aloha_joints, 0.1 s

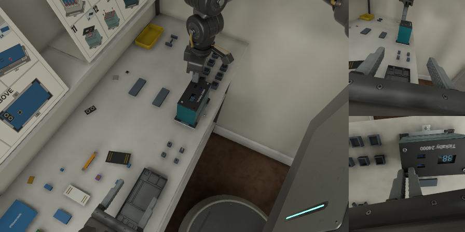R joints 82 42 -93 114 -85 -10 146, 458 -274 964, 1 -1 -100, -27 96 -1, 8. L joints 52 60 -103 114 7 25 -135, 381 135 983, 12 -98 -14, -99 -12 0, 84. Torso joints 836. Base. Camera 239 205 1585, 27 -43 -86, -83 -56 2
[0.906, 1.039, -1.806, 1.993, 0.129, 0.444, -2.350, 0.76, 1.423, 0.727, -1.621, 1.988, -1.480, -0.174, 2.557, 0.07, 0.836, 0.000, 0.000, 0.000]

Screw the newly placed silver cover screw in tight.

[0.906, 1.039, -1.806, 1.993, 0.129, 0.444, -2.350, 0.76, 1.423, 0.727, -1.621, 1.988, -1.480, -0.175, 2.556, 0.19, 0.836, 0.000, 0.000, 0.000]
